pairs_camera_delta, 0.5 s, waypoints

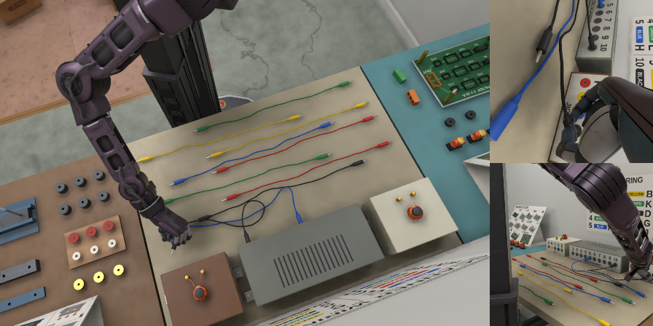R -183 217 914, -6 89 45, 99 12 -10, 3, tips 14 27 90, 15 48 92, 6 37 56, -8 35 50, -18 34 45. Base. Camera 965, -5 -36 -93

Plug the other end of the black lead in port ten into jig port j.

position x=+5 y=+4 z=+2 rotation rx=+0.0 ry=-6.7 rz=-17.2 grip=-3 thumb thumb_x=+1 thumb_y=+3 thumb_z=-2 index index_x=+1 index_y=-3 index_z=-1 middle middle_x=+0 middle_y=+0 middle_z=+0 little little_x=+0 little_y=+0 little_z=+0 | base forward=+0 left=+0 turn_left=+0.0
